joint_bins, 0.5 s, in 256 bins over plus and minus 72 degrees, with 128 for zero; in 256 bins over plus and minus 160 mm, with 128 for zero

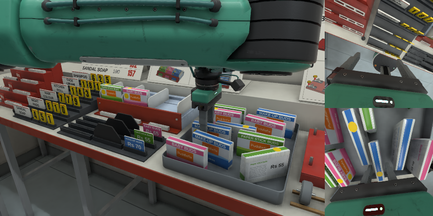R joints 70 85 -86 107 -97 75 -53, 466 -524 896, 1 0 -100, -97 23 -1, 38. L joints 76 45 -57 107 87 -115 58, 557 248 1102, 0 0 -100, 0 -100 0, 110. Torso joints 657. Base. Camera -194 -627 1226, 87 32 -38, 33 -94 -5

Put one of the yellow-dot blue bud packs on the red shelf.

128 128 128 128 128 128 128 35 128 128 128 128 128 128 128 255 128 128 128 128
